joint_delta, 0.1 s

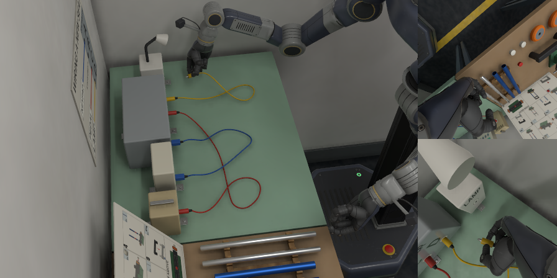R joints 28 48 -24 68 27 -94 85, 617 -265 72, 20 69 -69, 25 -72 -65, 2, tips 18 34 106, 18 57 108, 6 45 63, -10 43 56, -22 42 51. L joints 8 -25 50 134 52 -73 138, 339 394 135, 100 6 -2, 2 -9 100, 15, tips 17 -26 106, 17 -68 108, 7 -44 74, -10 -40 66, -21 -39 59. Torso joints 529. Base. Camera 712 1026 1306, -7 -63 -77, -99 14 -2

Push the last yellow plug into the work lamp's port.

R499543545381508551540498t501509495i502490494m500500501r500500500l500500500 L500500500500500500500501i500500500m500500500r500501499l501500500 B500500500
